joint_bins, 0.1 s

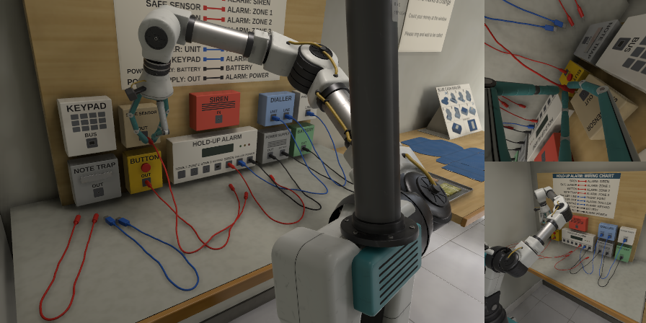R joints 137 20 -99 72 -79 91 -122, 699 -23 196, 34 -4 -94, 93 -13 34, 15, tips 0 -19 167, 10 6 201, -10 5 201. Torso joints 174. Base. Camera -79 362 495, 68 -63 -39, -66 -75 5

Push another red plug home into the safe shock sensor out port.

125 125 128 116 131 131 118 1 128 128 128 128 128 128 128 128 128 128 128 128 128
